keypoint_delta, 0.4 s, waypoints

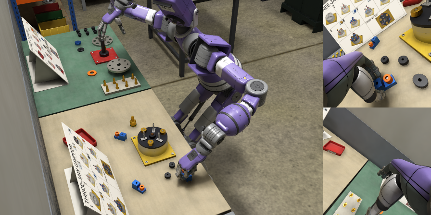R -267 880 1647, 0 100 0, -90 0 -43, 96, tips 15 -12 123, 21 106 124, 4 106 125, -13 107 122. L 80 1182 990, 0 100 0, 91 0 43, 34, tips 15 -22 124, 24 -71 125, 6 -71 125, -10 -40 63. Base. Camera 1211, -1 64 77, 100 2 0

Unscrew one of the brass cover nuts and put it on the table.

L499489501496500497504500501t500500500i500501500m500500500r500500503 B500500500
